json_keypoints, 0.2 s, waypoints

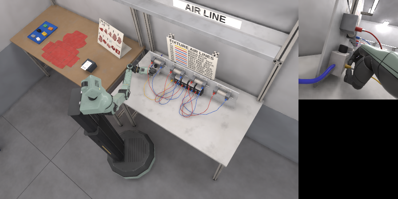R 417 587 47, 71 3 -70, 63 -48 61, 2, tips 20 41 127, 24 71 131, 8 54 76, -13 52 68. Base. Camera 609 -826 1925, -12 50 -86, 99 -2 -15
{"arm": {"points": [332.2, 583.7, 131.0, 410.4, 592.2, 39.7, 424.5, 581.5, 53.4], "thumb": [19.6, 40.9, 127.1], "index": [24.3, 70.9, 130.8], "middle": [8.1, 53.8, 75.5], "ring": [-13.4, 52.1, 67.8]}, "base": [0.0, 0.0, 0.000]}

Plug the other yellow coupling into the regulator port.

{"arm": {"points": [330.6, 583.0, 129.5, 406.4, 594.4, 35.7, 427.0, 578.0, 56.3], "thumb": [21.1, 33.8, 128.2], "index": [23.0, 80.4, 130.0], "middle": [8.1, 51.6, 85.5], "ring": [-13.3, 48.8, 76.7]}, "base": [0.4, 0.0, 0.001]}
